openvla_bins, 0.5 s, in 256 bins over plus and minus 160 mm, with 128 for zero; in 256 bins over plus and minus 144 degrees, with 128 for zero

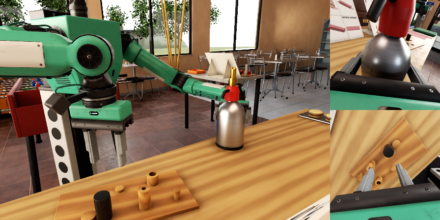R -119 100 443, 5 95 30, -96 -4 27, 54. L 239 29 770, -39 42 -82, -92 -9 39, 99. Camera 370, -4 -95 -29

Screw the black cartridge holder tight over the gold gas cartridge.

118 161 128 128 125 127 124 128 128 128 128 128 128 207
